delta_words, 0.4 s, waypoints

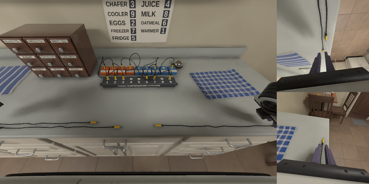R 578 401 170, 70 71 0, -1 0 -100, 17. L -674 372 180, -66 75 -2, 8 4 -100, 17. Base. Head 0 50. Camera 450, 0 77 64, 100 0 0

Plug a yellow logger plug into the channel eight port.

R down 1 L left 22 down 29 near 6 tipnear 2 cw 3 tipleft 3 B500500500
